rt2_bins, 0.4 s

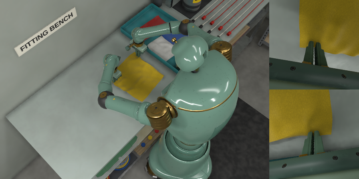R 608 -154 780, 0 0 -100, 100 4 0, 4. L 586 102 779, -1 0 -100, -100 -8 1, 6. Base. Camera -161 704 2330, 34 -36 -87, -72 -69 1

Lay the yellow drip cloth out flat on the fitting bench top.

0 134 133 134 128 129 123 139 121 125 133 127 128 138 140 128 128 128
